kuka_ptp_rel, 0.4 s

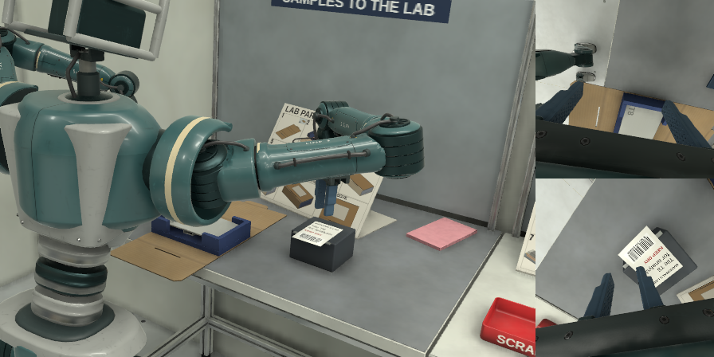R joints 115 63 -114 110 -80 85 -96, 421 -302 167, 0 0 -100, 64 77 0, 32. L joints 126 52 -125 123 -74 74 -32, 372 212 168, 0 0 -100, 100 -9 0, 110. Torso joints 423. Base. Camera -718 -710 665, 85 41 -34, 45 -89 6

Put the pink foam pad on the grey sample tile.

R: PTP_REL {A1 0.06, A2 0.07, A3 0.02, A4 0.13, A5 -0.02, A6 0.03, A7 0.07}
L: PTP_REL {A1 0.07, A2 0.08, A3 0.00, A4 0.12, A5 -0.02, A6 0.01, A7 0.06}
SET_base({forward -2.0, left -32.9, turn_left 2.82})
